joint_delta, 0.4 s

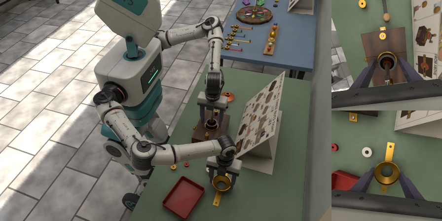R joints 90 37 -100 76 -88 80 -52, 553 -246 36, 0 0 -100, 100 1 0, 77. L joints 111 12 -111 95 110 -72 -13, 428 11 109, 0 0 -100, 100 1 0, 76. Torso joints 326. Base. Camera 650 -856 1093, -33 62 -71, 92 39 -8

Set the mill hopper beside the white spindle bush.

R500500500500500500500519 L498500499501498501501467 B500500500
